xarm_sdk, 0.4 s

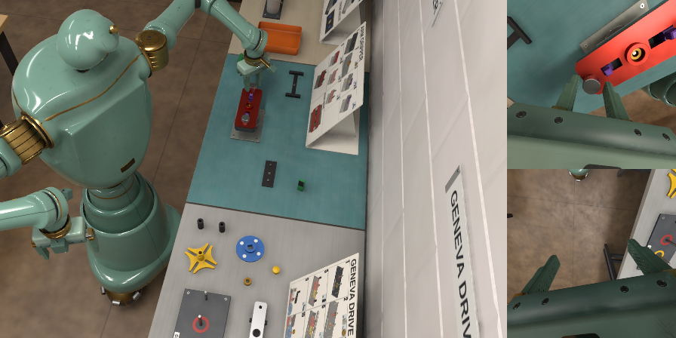R 369 -344 278, 0 0 -100, 65 76 0, 110. L 259 519 131, 1 1 -100, -28 -96 -1, 39. Base. Camera 1026 -502 1407, -34 47 -82, 78 63 4
right.set_servo_cartesian([369.4, -344.1, 277.9, -179.9, 0.1, 139.2])
right.set_gripper_position(850)
left.set_servo_cartesian([259.3, 518.7, 131.3, -179.5, -0.3, -16.2])
left.set_gripper_position(303)
base.move(0.0, 0.0, 0.0)

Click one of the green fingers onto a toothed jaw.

right.set_servo_cartesian([369.6, -343.9, 277.9, -179.9, 0.1, 139.2])
left.set_servo_cartesian([258.6, 519.2, 135.0, -179.6, -0.2, -16.1])
left.set_gripper_position(288)
base.move(0.0, -0.1, 0.0)
